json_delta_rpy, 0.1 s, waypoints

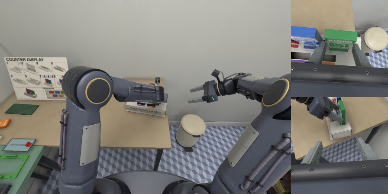R 505 -234 998, 26 74 -62, 94 -34 -1, 76. L 564 -59 902, 61 -10 -79, -16 -99 0, 57. Base. Head 2 47. Camera 53 1 1467, 68 2 -73, 3 -100 0

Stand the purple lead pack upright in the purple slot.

{"left": {"position": {"x": -16.6, "y": 3.0, "z": 20.8}, "rotation": {"roll": 0.0, "pitch": -0.1, "yaw": 0.0}}, "base": {"forward": 0.1, "left": -0.2, "turn_left": 0.0}, "head": {"pan": 0.6, "tilt": -0.1}}
